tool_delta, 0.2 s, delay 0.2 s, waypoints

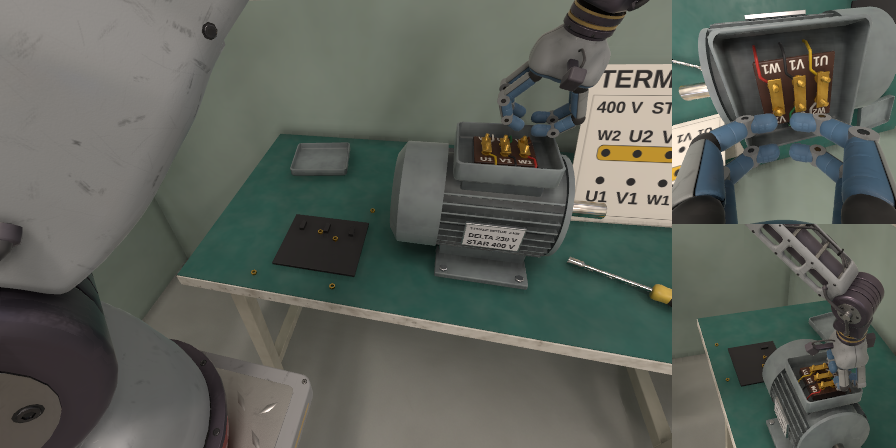R 284 292 523, -16 97 18, -92 -21 33, 12, tips 18 -14 130, 18 14 131, -18 13 130, -18 -13 130. Base. Camera 535, -5 68 73, 100 7 0

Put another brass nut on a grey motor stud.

R500500498500500501499t500499500i500501501m500501501r500498500 B499500500
